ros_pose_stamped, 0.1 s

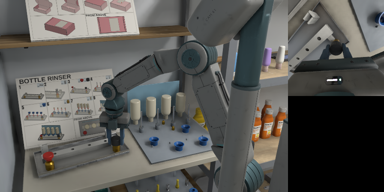R 460 272 53, 0 -1 -100, -48 -88 0, 39. Base. Camera -457 497 633, 87 -33 -38, -35 -94 0
pose: {position: {x: 0.4602, y: 0.2721, z: 0.0533}, orientation: {x: 0.969, y: -0.248, z: 0.002, w: 0.002}}
gripper: {position: 0.0388}
base: {forward: 0.0000, left: 0.0000, turn_left: 0.000}

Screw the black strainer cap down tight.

pose: {position: {x: 0.4602, y: 0.2722, z: 0.0532}, orientation: {x: 0.970, y: -0.244, z: 0.002, w: 0.002}}
gripper: {position: 0.0558}
base: {forward: -0.0001, left: 0.0000, turn_left: 0.000}
